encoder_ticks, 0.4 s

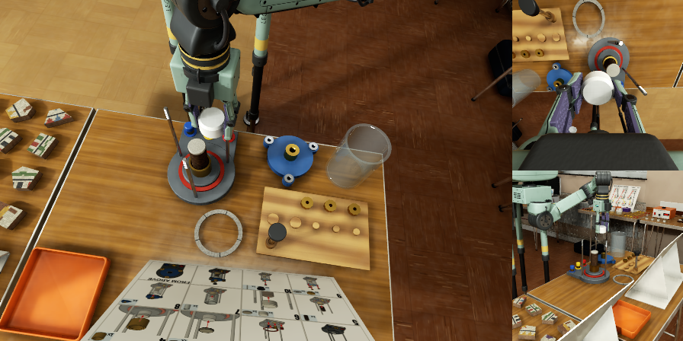R joints -75 111 64 116 59 102 136, 592 67 1026, 0 1 -100, -10 -100 -1, 49. Torso joints 615. Base. Camera 883 134 1457, -43 4 -90, -8 99 8
1195,3311,2772,3370,2723,3214,3594,49,615,0,0,2048

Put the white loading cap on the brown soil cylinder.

1233,3322,2784,3412,2708,3177,3543,45,614,0,0,2048
